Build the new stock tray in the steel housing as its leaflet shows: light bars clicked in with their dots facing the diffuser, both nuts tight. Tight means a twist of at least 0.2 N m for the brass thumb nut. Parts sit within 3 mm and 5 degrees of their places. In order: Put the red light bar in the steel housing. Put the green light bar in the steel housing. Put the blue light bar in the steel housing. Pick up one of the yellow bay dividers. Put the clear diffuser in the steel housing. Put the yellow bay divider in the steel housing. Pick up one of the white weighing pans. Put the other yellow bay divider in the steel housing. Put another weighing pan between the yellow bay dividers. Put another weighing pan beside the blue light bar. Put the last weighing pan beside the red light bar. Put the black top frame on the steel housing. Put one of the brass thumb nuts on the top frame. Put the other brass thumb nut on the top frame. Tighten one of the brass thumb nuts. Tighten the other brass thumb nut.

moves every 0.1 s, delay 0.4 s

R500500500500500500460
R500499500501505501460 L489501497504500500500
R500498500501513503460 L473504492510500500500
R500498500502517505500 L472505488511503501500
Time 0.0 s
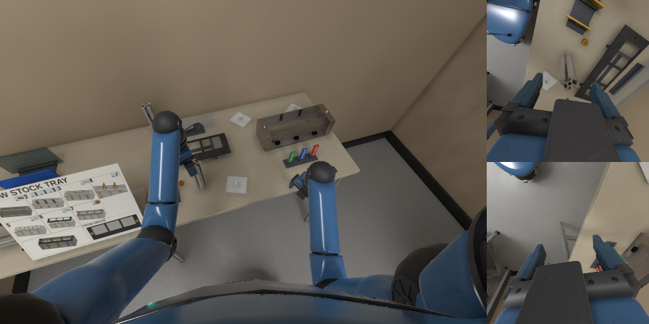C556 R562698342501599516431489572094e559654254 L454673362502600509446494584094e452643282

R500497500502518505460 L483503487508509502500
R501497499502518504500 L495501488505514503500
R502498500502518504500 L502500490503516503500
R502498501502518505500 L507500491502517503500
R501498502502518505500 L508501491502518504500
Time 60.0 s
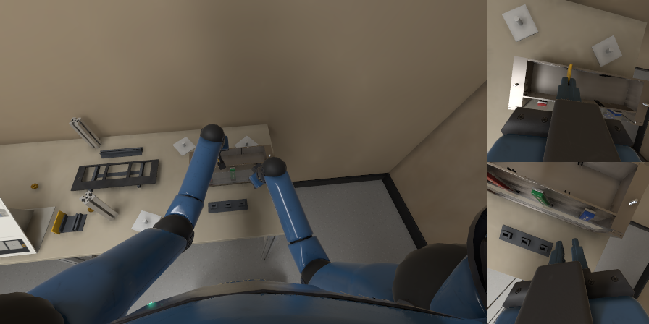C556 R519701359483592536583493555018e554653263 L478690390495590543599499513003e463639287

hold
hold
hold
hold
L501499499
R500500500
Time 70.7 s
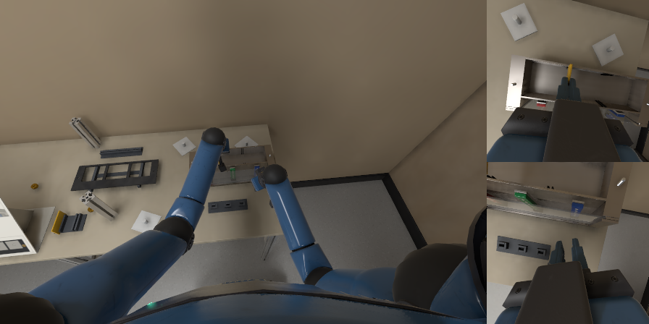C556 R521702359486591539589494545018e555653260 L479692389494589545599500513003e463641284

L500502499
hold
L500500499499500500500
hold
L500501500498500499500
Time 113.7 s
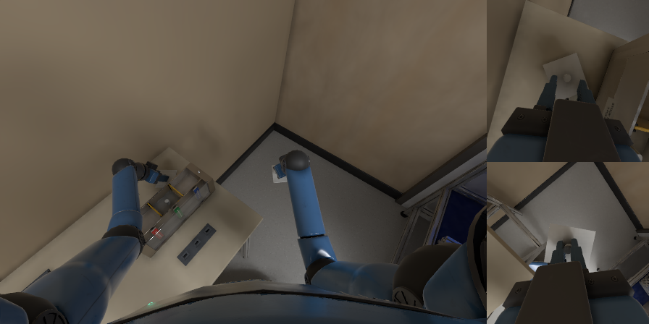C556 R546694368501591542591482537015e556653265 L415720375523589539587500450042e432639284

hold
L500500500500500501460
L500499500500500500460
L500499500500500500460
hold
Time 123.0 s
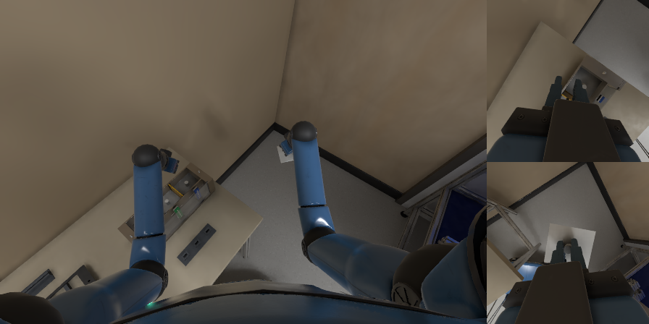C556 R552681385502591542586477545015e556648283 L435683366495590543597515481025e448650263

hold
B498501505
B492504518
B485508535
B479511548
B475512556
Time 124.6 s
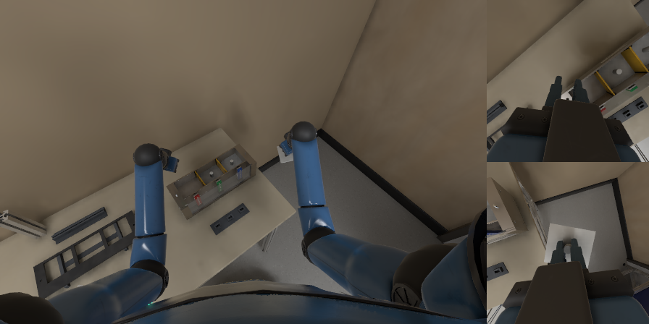C556 R551681385502591542586477545015e554648283 L435683366495590543597515482025e446650262

B481515548
B487511534
L508500504 B495505517
B498503512
B495508523
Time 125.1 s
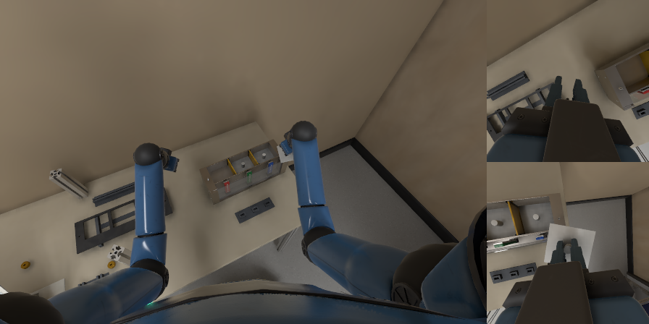C556 R553680386503591542586476545015e557648284 L436683366496590544597514482025e450650263

B489516540
B485522552
B483525557
B484524556
B487519546
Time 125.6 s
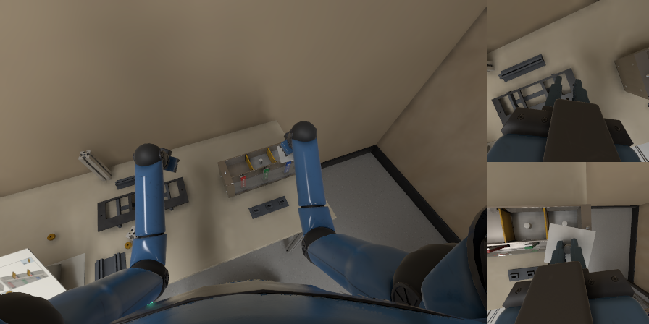C557 R550683384501591541586478545015e550648281 L434683364494590543597515482025e443650259

B492512531
B497504513
R507503503500499501500
hold
hold
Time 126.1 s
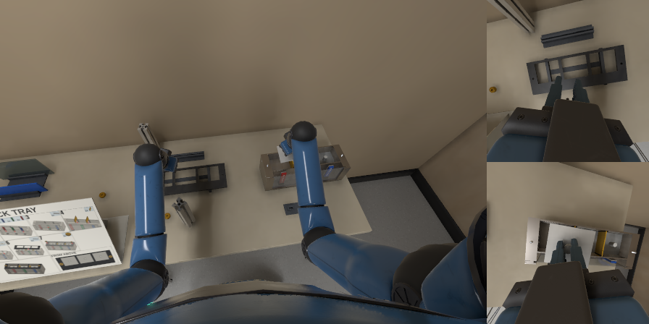C556 R553680386503591542586476545015e559648285 L436683366496590544597513482025e451650265

hold
hold
R499499499
hold
hold
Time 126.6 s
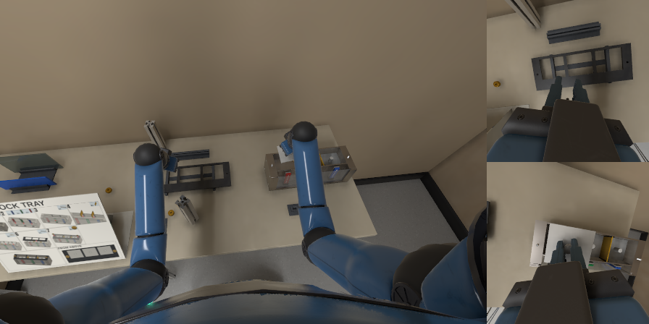C556 R551682385502591542586477546015e555648282 L435683365495590543597515482025e447650263

hold
R499514501
R496526500
R496524499
R499517500
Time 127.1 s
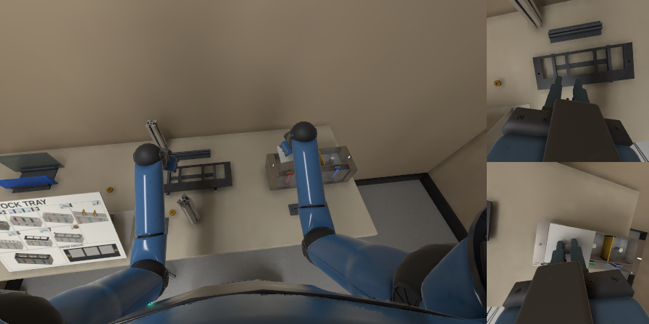C556 R552681385502591542586477546015e556648283 L435683365495590543597514482025e448650263

R500511500
R501505500
R501502499499500500500
R500500499
hold
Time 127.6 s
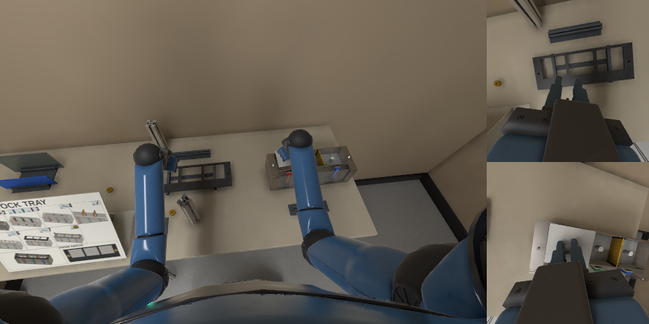C556 R551692386502591542586477546015e556648282 L435683366495590543597514482025e448650263

hold
hold
hold
hold
R499507500500499500500
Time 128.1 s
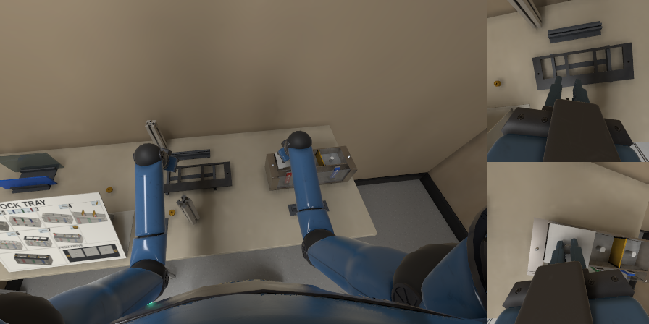C556 R551693385502591541586477546015e556648282 L435683366495590543597514482025e448650263

R498513500
R499514500
R500513499501500501500
R500512499
R500511500
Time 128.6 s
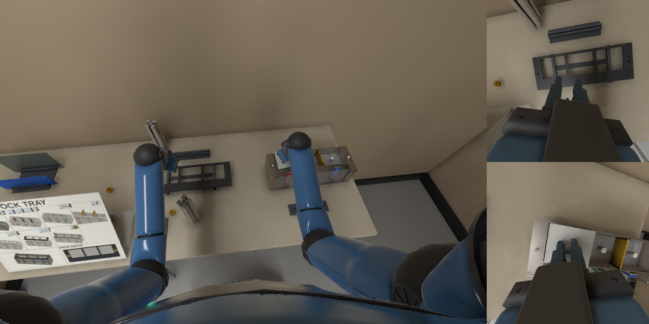C556 R550697385502591541585477547015e556648282 L435683366495590543597514482025e448650263

R500506500
R500501500
hold
hold
R501505499499500507500
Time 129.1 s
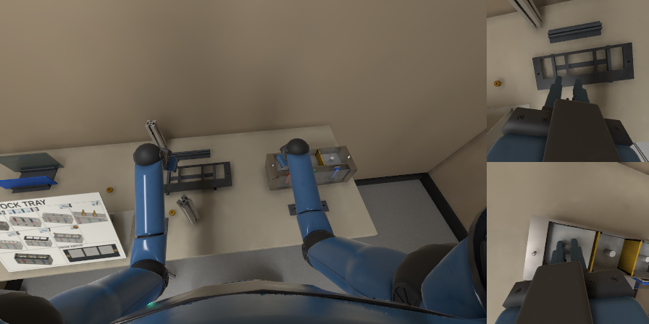C556 R550702385501591542586478546015e556649281 L435683366495590543597514482025e448650263

R501511500498500514500
R502513500498500515500
R502511500498500514500
R501508500499500509500
R500505500
R499503500
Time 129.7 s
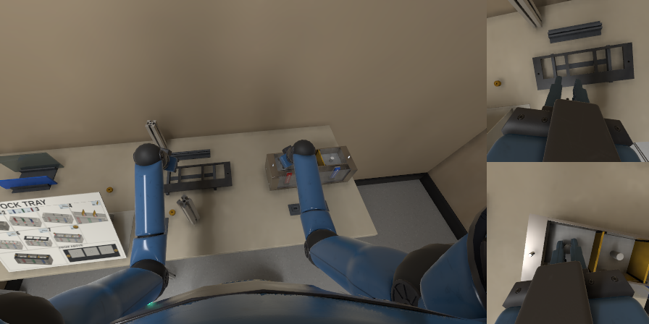C556 R551706385486591540588493547015e559648282 L435683366495590543597514482025e448650263

hold
hold
hold
R500500499500500500510
hold
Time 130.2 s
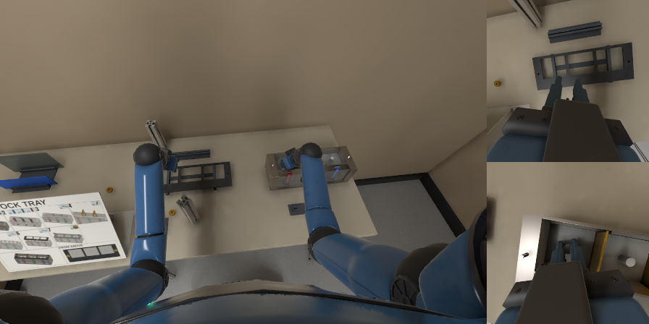C556 R551709386479590539588500547015e560648283 L435683366495590543597514482025e448650263

hold
hold
hold
hold
R504485494 L499514501500494497515
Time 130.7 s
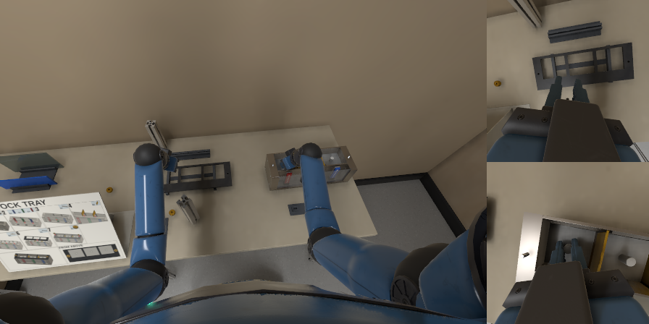C556 R551709385479590539588500547025e560648283 L435683366495590543597514482025e448650263

R509471488 L498528501500489495500
R520471484500504498500 L497532501500487494500
R531476483500508496500 L497532501500486494500
R542481483500512494500 L497531501501487494500
R549485484500515492500 L498530501501489494500
R552487483500516492500 L499525501500493496500
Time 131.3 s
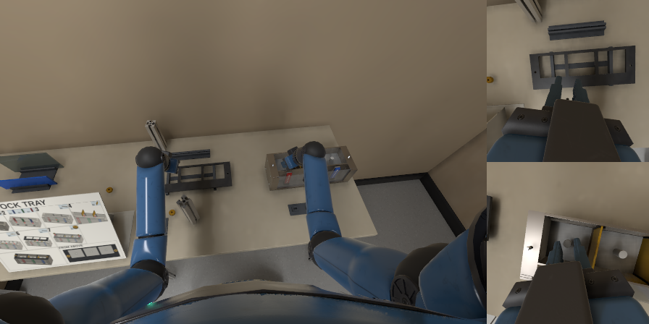C556 R554701382480590539589499546025e561650278 L435691366495590542599509493025e448651263

R550487483500515492500 L500518501
R535491489500511494500 L500510500
R518495494500506497500 L500505499
R507498497
R502499499500501499500
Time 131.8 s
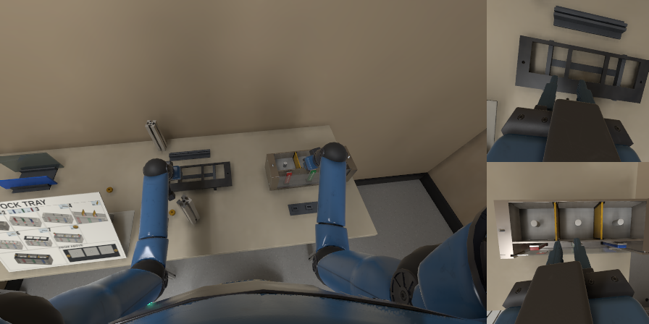C556 R579692373502591542597488522025e563652270 L433707367495591542599500512040e448650263

L500500500
hold
hold
hold
L498516508
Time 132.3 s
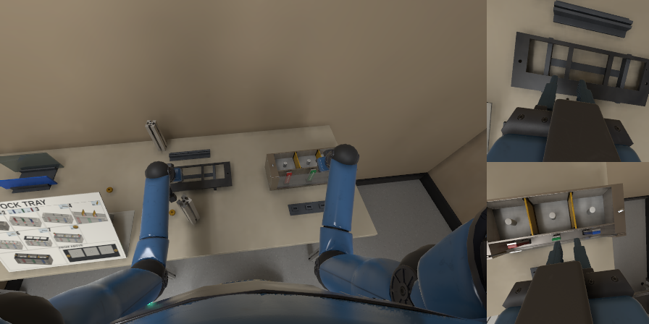C556 R586690370509590542598483514025e563652269 L433709367495591542599500512040e448650263

L497532516500500501500
L497529514
L499520510
L499516508
L499513506
L500508502
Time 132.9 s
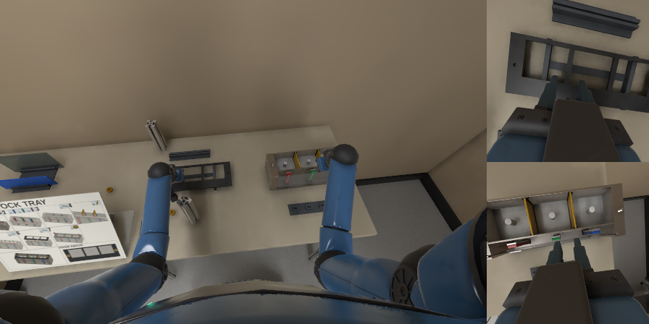C556 R586690371509590542598483514025e563652270 L433718371494591542599501512040e447648270

hold
hold
L500499500500500500460
hold
L500500500
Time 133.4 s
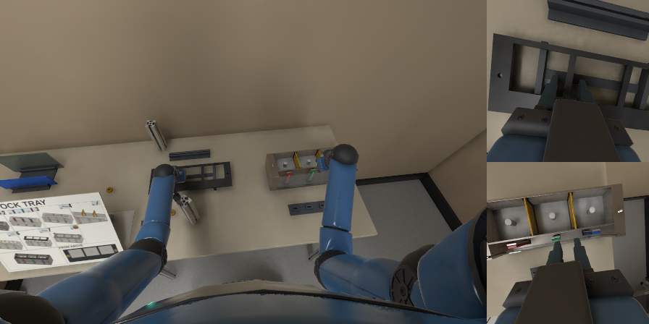C556 R586690370509590542598483514025e563652269 L432725374494591542599501512040e446646275

hold
hold
hold
hold
hold
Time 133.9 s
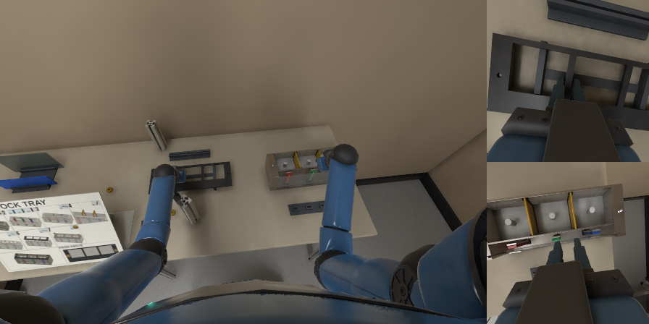C556 R586690370509590542598483514025e563652269 L432725374494591542599501512012e446646275

hold
hold
L499500500
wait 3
L499490500
L499480500
L501474500
L501469499
L501460499500499499500
L502452500500498499500
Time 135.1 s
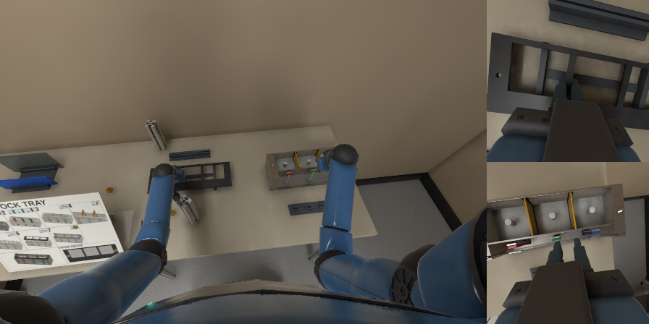C556 R586690370509590542598483514025e563652269 L432721374494591542599501512012e446647273

L506449501500497499500
L510450500500497499500
L517452499500497500500
L523454499
L525455499500498499500
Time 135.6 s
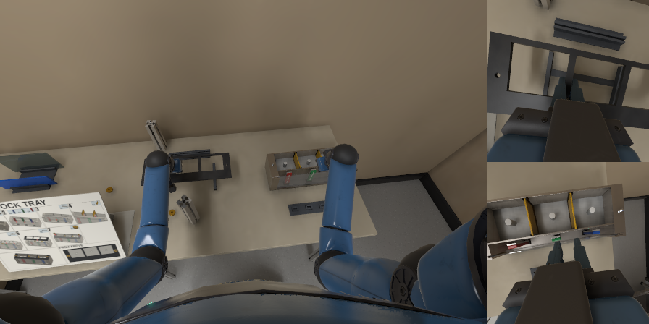C556 R586690370509590542598483514025e563652269 L434696374493591541599501515012e447648270

L526455499501498499500
L526455499501498499500
L526455499500498499500
L526454499500497499500
L525458499
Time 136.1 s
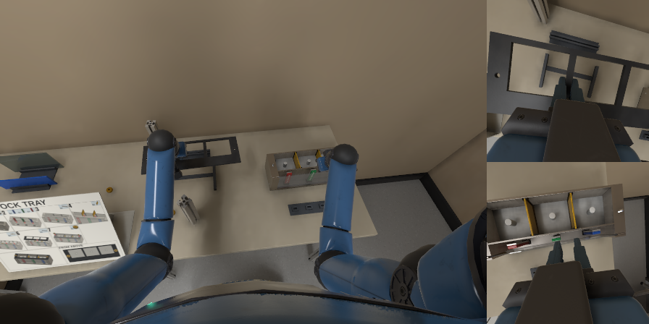C556 R586690370509590542598483514025e563652269 L445674373491591541598501519012e451647273

L518470499500499499500
L510483500
L504492500
hold
hold
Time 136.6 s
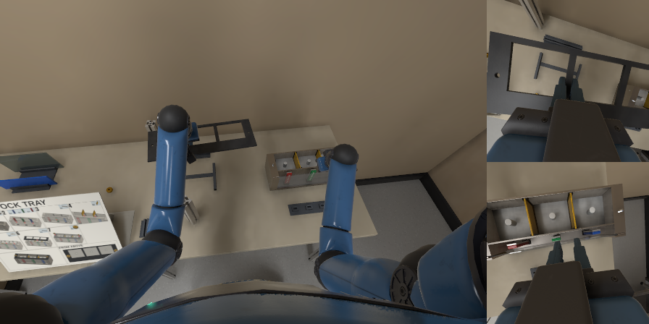C556 R586690370509590542598483514025e563652269 L458652373489591541597501523012e456643282

hold
B500501501
B501502511
B503503528
B505505544
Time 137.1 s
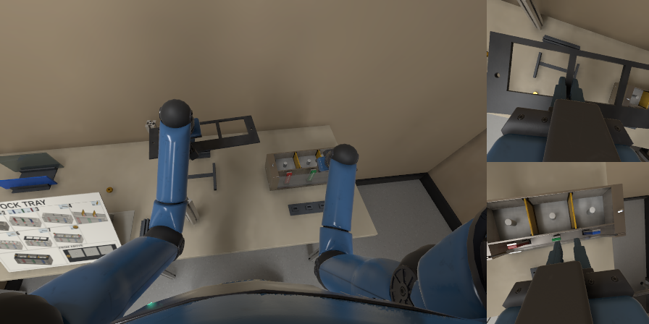C556 R586690370509590542598483514025e563652269 L458651373490591541597501523012e457642283

L497499500500500498500 B507507553
B507507554
B506506547
B504504533
L504497497 B501501516
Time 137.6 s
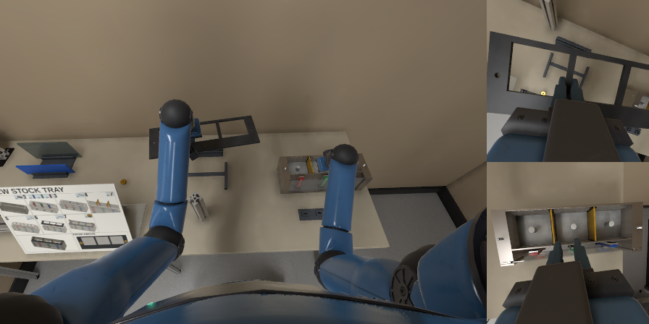C556 R586690370509590542598483514025e564652268 L458651373490591541597500523012e458642283

B501501513
B504502527
B507504543
B508505552
B508506554
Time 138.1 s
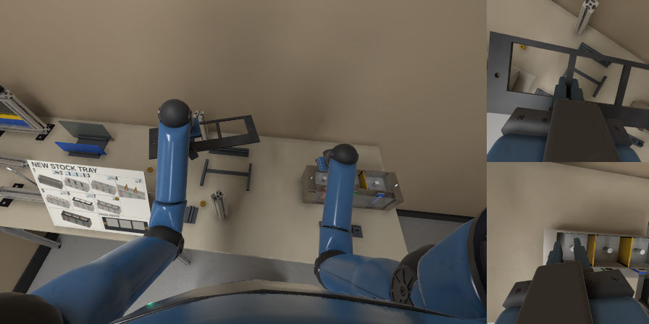C556 R586690370510590542598483514025e563652269 L458651373490591541597500523012e457642283

B507505547
B505503532
B502501515
B501500513
B504501527
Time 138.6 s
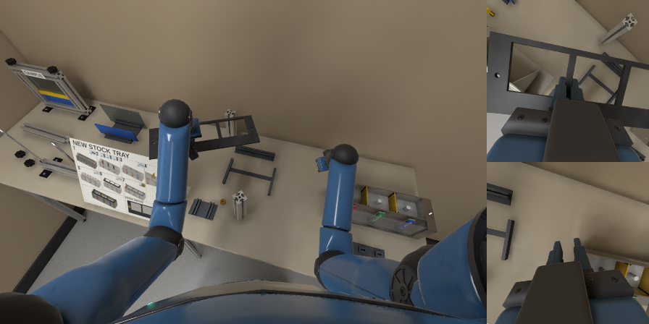C556 R587690370510590541597483514025e565652268 L459652372491591541597500523012e458642281

B508502543
B510503552
B510504553
B508504546
B505503532
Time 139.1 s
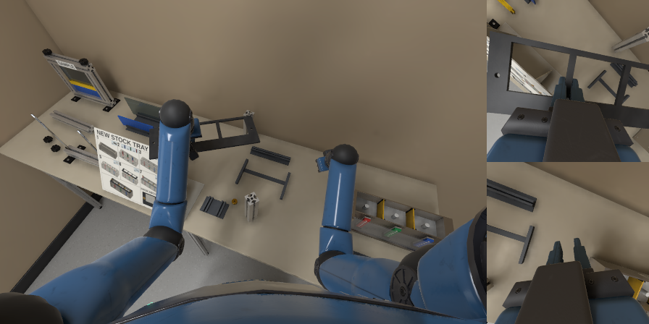C556 R585690371509590542598484514025e560652271 L458650373489590541597501523012e454642284

B502501515
B501499513
B504499527
B508501543
B510502552
